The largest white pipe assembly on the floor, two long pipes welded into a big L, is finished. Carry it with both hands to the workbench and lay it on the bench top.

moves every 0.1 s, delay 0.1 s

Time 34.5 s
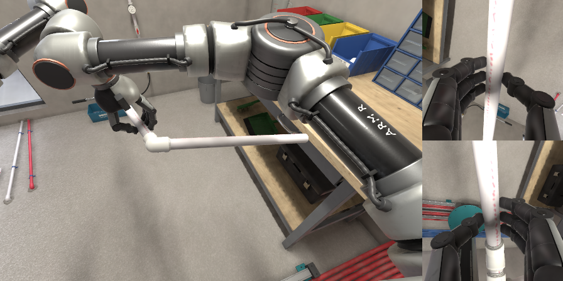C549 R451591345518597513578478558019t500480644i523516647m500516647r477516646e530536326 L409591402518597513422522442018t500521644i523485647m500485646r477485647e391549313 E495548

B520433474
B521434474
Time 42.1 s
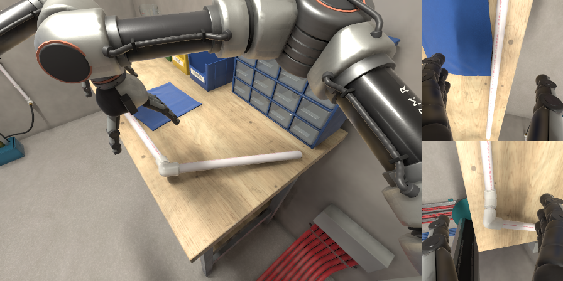C549 R459583332513599510579483559126t500424645i523574647m500574647r477574647e537527327 L418583388514599510422517440126t500576645i523426647m500426647r477426646e379546305 E495548

hold
hold
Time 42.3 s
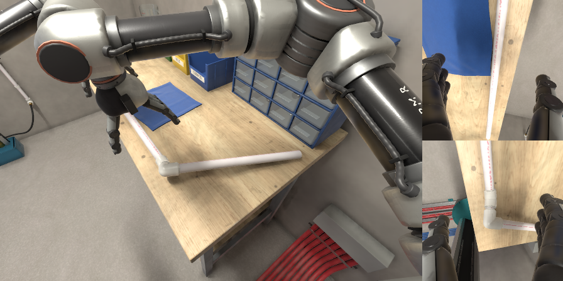C549 R459583332513599510579483559126t500424645i523574647m500574647r477574647e537527327 L418583388514599510422517440126t500576645i523426647m500426647r477426646e379546305 E495548

hold
hold
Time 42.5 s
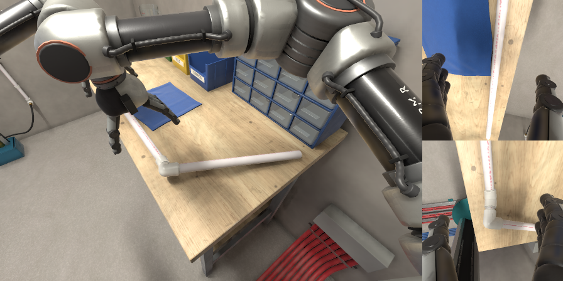C549 R459583332513599510579483559126t500424645i523574647m500574647r477574647e537527327 L418583388514599510422517440126t500576645i523426647m500426647r477426646e379546305 E495548

done
